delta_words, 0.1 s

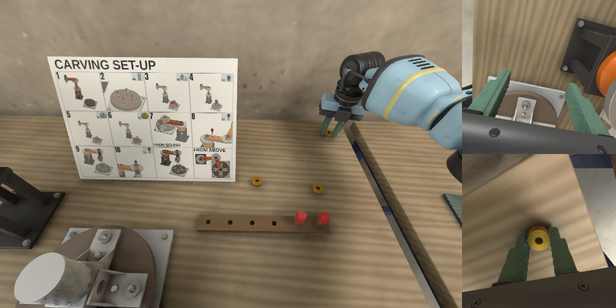R 314 448 469, 0 100 0, 96 0 -26, 25. L -480 261 51, -1 100 1, 2 -1 100, 68. Base. Head 0 50. Camera 468, 0 77 64, 100 0 0

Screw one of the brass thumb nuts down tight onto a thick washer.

R left 1 up 2 near 1 close 25 E501500
